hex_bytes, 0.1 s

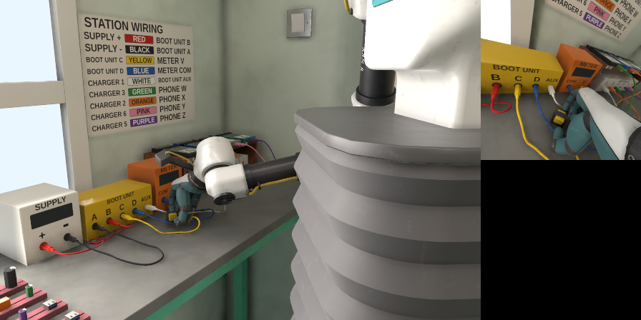R -158 353 888, -29 96 0, -35 -11 93, 22, tips 16 21 106, 17 71 108, 6 44 74, -10 40 66, -21 39 59. Base. Camera 361, 0 23 97, 100 0 0

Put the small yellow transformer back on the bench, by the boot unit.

8058027F6800800800BE680680F806800800800800800800800800800800800800800800800
